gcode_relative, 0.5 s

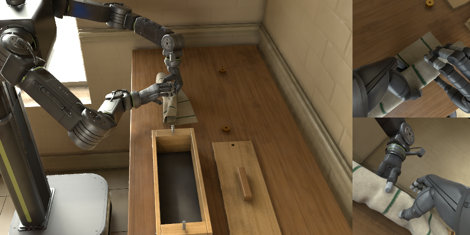R 533 -37 66, 80 22 -56, 57 3 82, 60, tips 13 3 105, 18 76 105, 3 76 105, -11 76 102, -23 78 91. L 527 14 43, -63 -34 -69, -75 6 66, 25, tips 14 -10 104, 17 -53 105, 3 -42 107, -10 -42 102, -24 -75 92. Base. Camera 474 -1210 893, 6 78 -62, 100 -8 0

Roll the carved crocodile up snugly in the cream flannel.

T1 G91 G1 X5.5 Y-0.1 Z-5.5 A0.0 B0.1 C0.1 S59.6
T2 G91 G1 X0.0 Y0.0 Z0.0 A0.0 B0.0 C0.0 S9.1
